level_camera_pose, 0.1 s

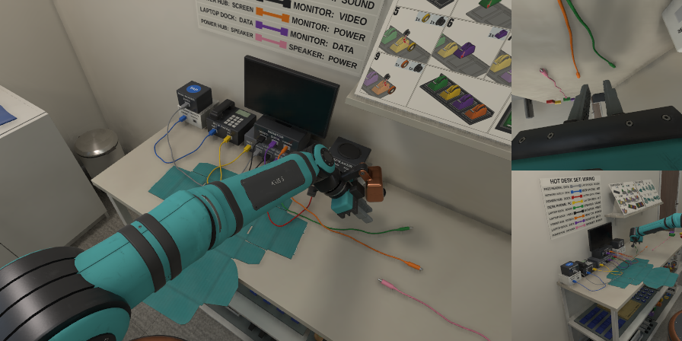R 314 638 442, 74 65 -17, 24 -1 97, 23. Camera 1555, 2 73 68, 100 -3 0
R578659361574565483524499597023

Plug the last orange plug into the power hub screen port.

R587662351569564465545500589023
